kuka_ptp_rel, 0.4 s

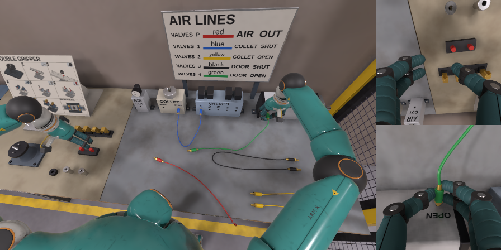R joints 75 63 -65 62 -91 79 102, 589 -411 55, 14 2 -99, -3 100 1, 5, tips 0 -11 144, 12 11 146, -12 12 146. L joints 76 95 -58 127 -78 85 132, 349 320 156, 8 -1 -100, 16 99 0, 40, tips 0 29 145, 12 -28 147, -12 -28 146. Torso joints 488. Base. Camera 106 -171 732, 51 14 -85, 13 -99 -8

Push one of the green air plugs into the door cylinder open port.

R: PTP_REL {A1 0.53, A2 -1.26, A3 -0.19, A4 -2.19, A5 -0.29, A6 0.03, A7 -1.03}
R: GRIP(0.0)
L: PTP_REL {A1 0.00, A2 -0.14, A3 -0.04, A4 -0.16, A5 -0.04, A6 0.05, A7 -0.04}
L: GRIP(39.7)
